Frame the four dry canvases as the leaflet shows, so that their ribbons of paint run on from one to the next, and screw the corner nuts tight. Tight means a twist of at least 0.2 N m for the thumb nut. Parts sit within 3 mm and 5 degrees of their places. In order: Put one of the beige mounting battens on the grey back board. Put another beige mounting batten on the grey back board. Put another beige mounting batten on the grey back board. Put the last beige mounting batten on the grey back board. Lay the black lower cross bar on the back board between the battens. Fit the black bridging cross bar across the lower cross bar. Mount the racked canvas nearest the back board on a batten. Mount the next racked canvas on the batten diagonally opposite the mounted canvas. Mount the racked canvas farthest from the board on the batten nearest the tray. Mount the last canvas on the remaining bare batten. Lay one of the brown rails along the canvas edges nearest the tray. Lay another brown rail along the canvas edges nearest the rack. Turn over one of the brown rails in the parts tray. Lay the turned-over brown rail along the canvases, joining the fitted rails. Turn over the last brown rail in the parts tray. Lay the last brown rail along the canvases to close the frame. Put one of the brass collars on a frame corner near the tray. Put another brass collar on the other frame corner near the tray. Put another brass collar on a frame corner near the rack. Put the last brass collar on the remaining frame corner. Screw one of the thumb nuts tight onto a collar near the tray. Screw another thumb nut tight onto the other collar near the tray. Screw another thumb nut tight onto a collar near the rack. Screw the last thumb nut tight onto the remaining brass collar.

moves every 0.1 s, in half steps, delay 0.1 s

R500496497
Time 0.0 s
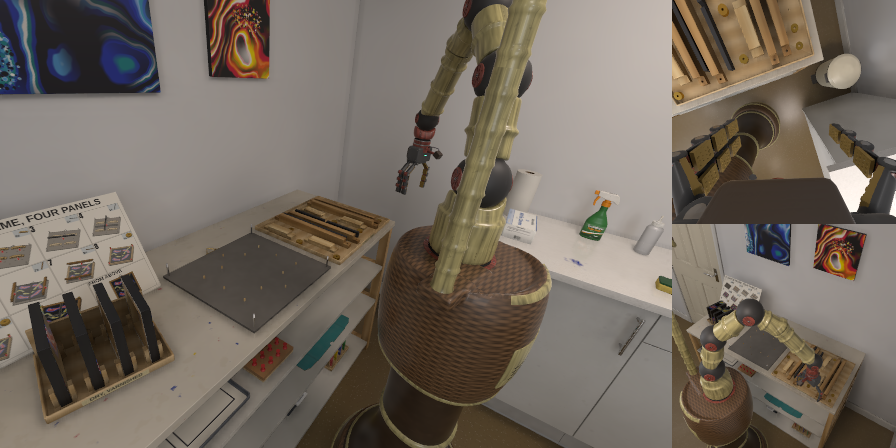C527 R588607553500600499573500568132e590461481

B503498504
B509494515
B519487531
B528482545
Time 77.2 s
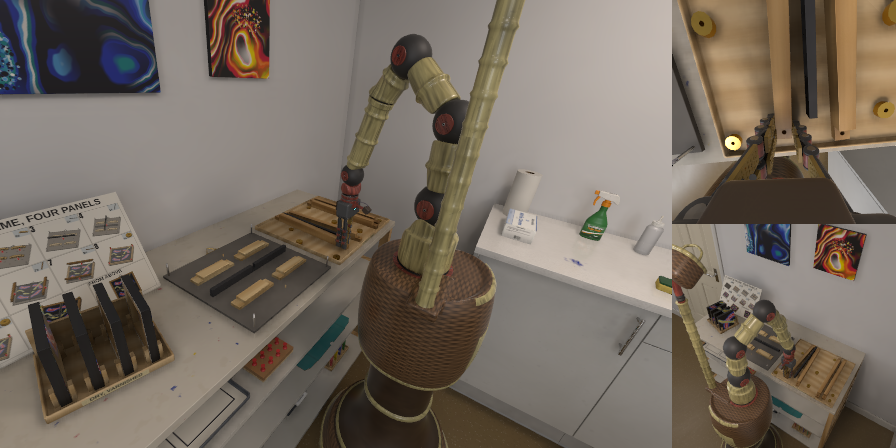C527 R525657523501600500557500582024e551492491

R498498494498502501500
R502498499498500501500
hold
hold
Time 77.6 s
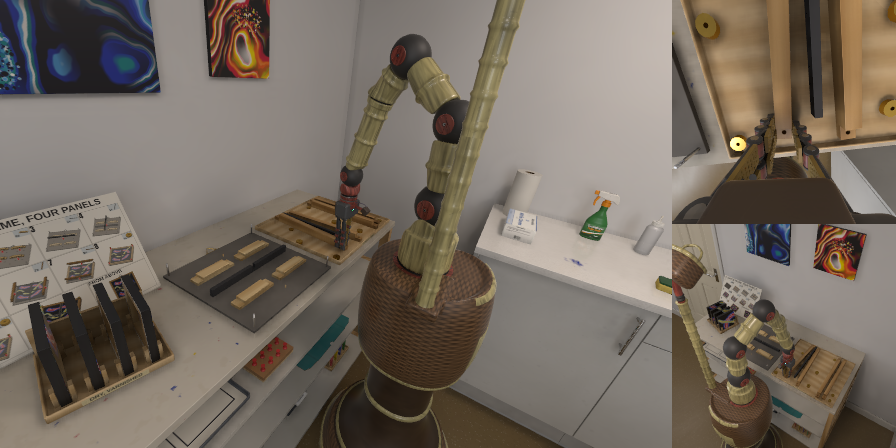C527 R524657522500600499558500581024e551492491

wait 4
R503498501500500500515
R503498501500500500506
hold
R502498499
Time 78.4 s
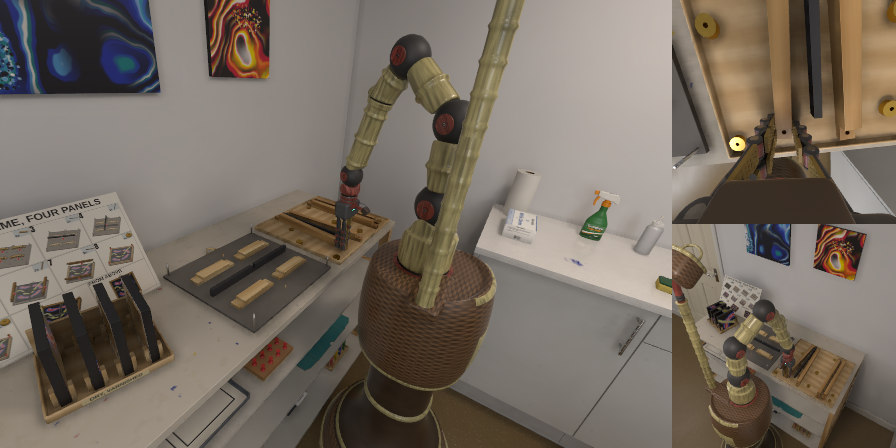C527 R524657522500600499558500582028e551492491

hold
hold
hold
hold
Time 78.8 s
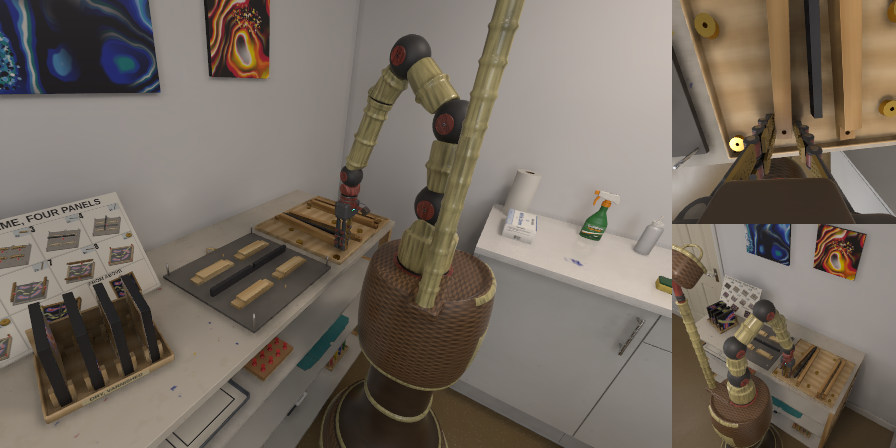C527 R524657522501600499558500582030e551492491

R502484499
R502460499
R493438512500498500489
R479430533
R457444559500496500500
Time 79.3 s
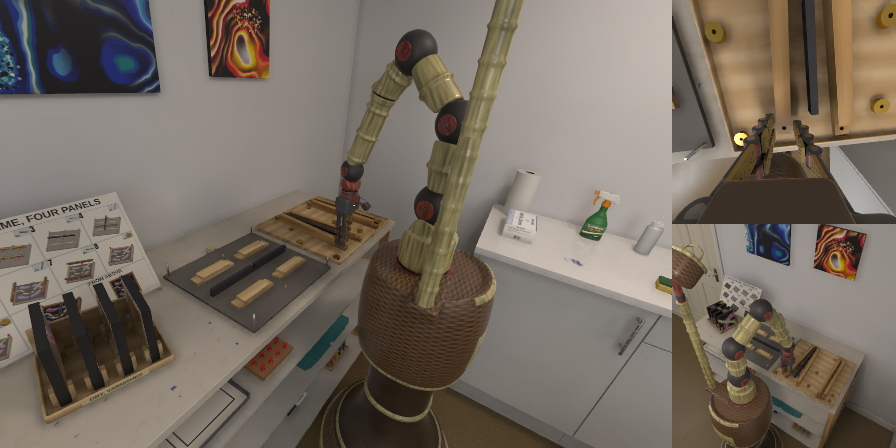C527 R523649523500600499557500582030e555487486

R441470579500494500500
R435490587500494500500
R436498589500494500500
R446496575503494501500
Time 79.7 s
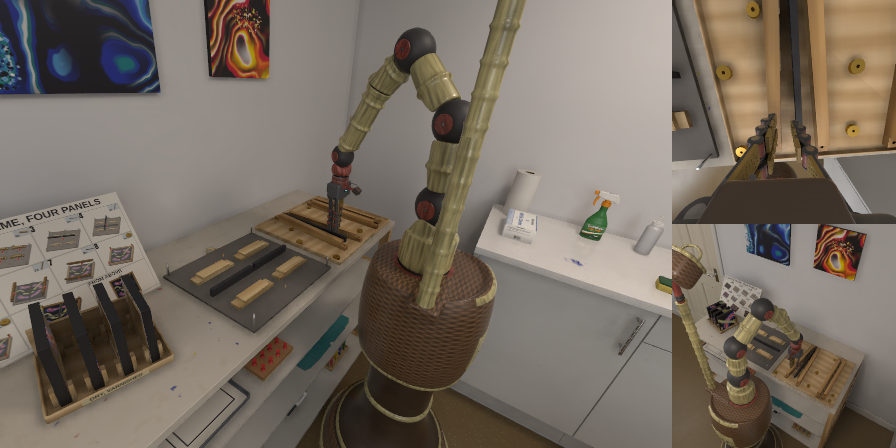C527 R512644539501600499554501584019e549490494

R461496557503494501500
R476494532
hold
hold
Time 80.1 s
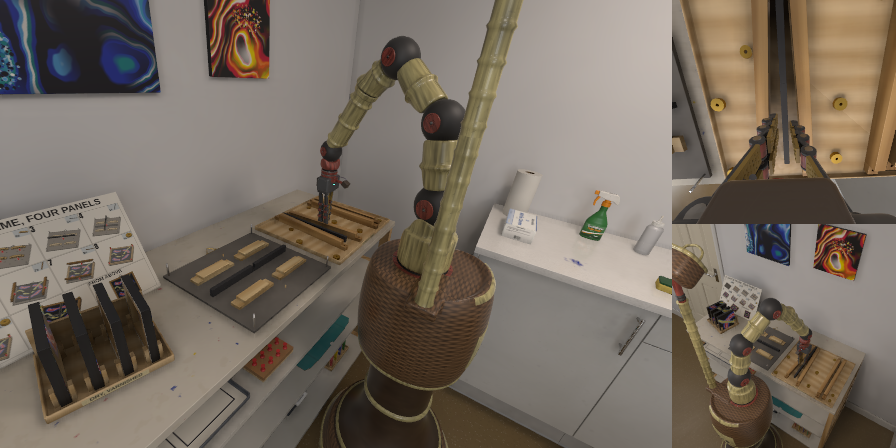C527 R504644549501600499552500586019e546493498

hold
hold
R502516499
R503536501
